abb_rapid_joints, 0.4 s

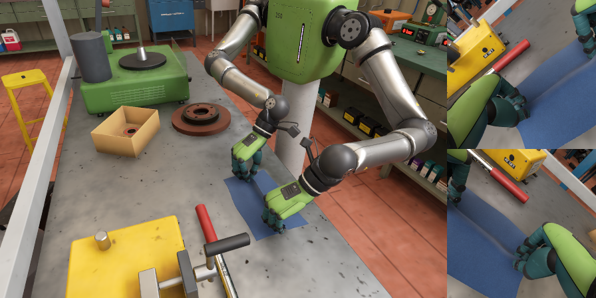R joints 67 -17 -93 70 31 -87 100, 489 245 16, 2 9 -100, 99 -13 1, 1, tips 15 36 125, 21 50 126, 4 52 124, -12 47 121, -28 49 110. L joints 15 53 -7 93 69 -66 -17, 534 407 16, -2 -8 -100, -92 40 -1, 0, tips 15 -38 125, 21 -53 126, 4 -51 125, -12 -47 122, -28 -49 109. Camera 915 716 581, -47 -66 -59, -81 59 -1
T_ROB_R: MoveAbsJ [67.5,-17.4,-92.6,69.9,30.5,-87.2,100.0], vmax, fine, tool0;
T_ROB_R: g_MoveTo 0.5;
T_ROB_R: Set_thumb [15.4,35.7,124.8];
T_ROB_R: Set_index [20.7,50.5,125.6];
T_ROB_R: Set_middle [4.0,52.1,124.4];
T_ROB_R: Set_ring [-12.2,46.7,121.2];
T_ROB_R: Set_little [-27.9,49.4,109.6];
T_ROB_L: MoveAbsJ [14.5,52.6,-7.1,93.2,69.0,-65.7,-17.0], vmax, fine, tool0;
T_ROB_L: g_MoveTo 0.0;
T_ROB_L: Set_thumb [15.3,-38.2,125.4];
T_ROB_L: Set_index [21.0,-53.3,126.5];
T_ROB_L: Set_middle [4.1,-51.2,125.4];
T_ROB_L: Set_ring [-12.3,-46.9,121.8];
T_ROB_L: Set_little [-27.5,-48.8,109.5];

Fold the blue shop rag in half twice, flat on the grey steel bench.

T_ROB_R: MoveAbsJ [67.7,-17.4,-92.4,70.2,30.7,-87.6,99.9], vmax, fine, tool0;
T_ROB_R: g_MoveTo 0.0;
T_ROB_R: Set_thumb [16.3,47.7,120.8];
T_ROB_R: Set_index [20.1,42.5,123.2];
T_ROB_R: Set_middle [3.9,51.0,124.4];
T_ROB_R: Set_ring [-12.2,46.6,121.1];
T_ROB_R: Set_little [-27.8,49.3,109.6];
T_ROB_L: MoveAbsJ [14.6,52.9,-6.9,93.4,69.2,-66.0,-16.8], vmax, fine, tool0;
T_ROB_L: Set_thumb [16.4,-53.9,120.6];
T_ROB_L: Set_index [20.1,-43.6,123.3];
T_ROB_L: Set_middle [4.2,-48.8,124.0];
T_ROB_L: Set_ring [-12.3,-47.6,121.7];
T_ROB_L: Set_little [-27.4,-48.8,109.5];
